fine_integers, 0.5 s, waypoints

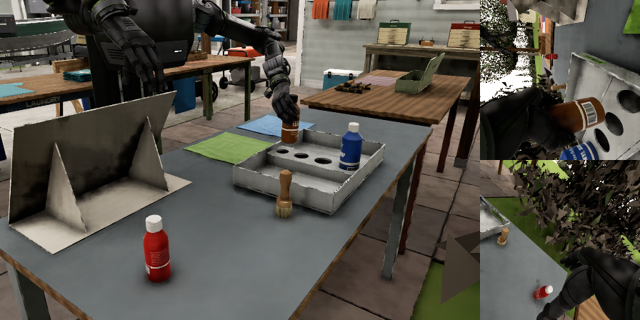R 440 -360 1140, 0 0 -100, 100 0 0, 81, tips 13 -10 103, 18 89 104, 3 89 105, -11 90 102, -24 88 86. L 492 155 962, 71 2 -70, -5 100 -2, 39, tips 14 -16 105, 16 -69 105, 3 -66 105, -10 -61 102, -23 -60 92. Base. Camera 979 -810 1260, -54 76 -37, 82 58 0
44009,-36021,113984,-22198,-22200,5,8060,1253,-1028,10332,1776,8899,10427,330,8948,10526,-1055,8990,10218,-2368,8784,8576,49209,15460,96187,-644,23454,-29,3937,1384,-1555,10451,1644,-6907,10541,305,-6598,10496,-1034,-6111,10176,-2350,-6038,9212,0,0,0

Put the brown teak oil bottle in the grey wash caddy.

43990,-36032,113978,-22203,-22204,-2,8060,1253,-1026,10332,1776,8898,10428,330,8947,10526,-1056,8989,10218,-2368,8783,8577,55720,16980,95554,-743,23026,-11,2477,1484,-5655,8651,1642,-3987,9844,396,-5348,10181,-990,-5763,10093,-2302,-6025,9215,18,-8,-2
